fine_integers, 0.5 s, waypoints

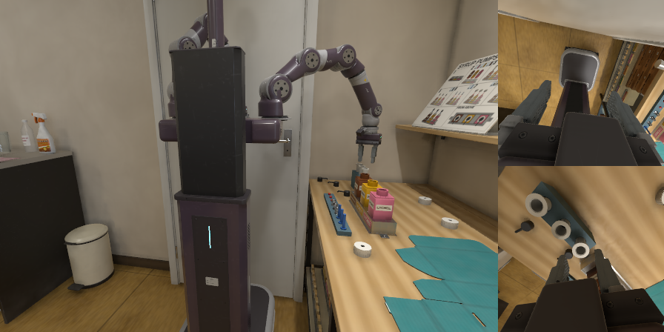R 274 -603 172, 0 0 -100, -50 -87 0, 44. L 294 19 300, 0 0 -100, 0 -100 0, 94. Base. Camera -862 -266 394, 96 19 -23, 19 -98 -1
27365,-60277,17178,30311,-8143,-8,4380,29433,1870,29977,-31404,2,27,9400,0,0,0

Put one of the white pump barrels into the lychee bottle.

27342,-60081,13586,30312,-8142,-7,4380,29440,1860,29977,-31414,1,12,9400,6,-1,4
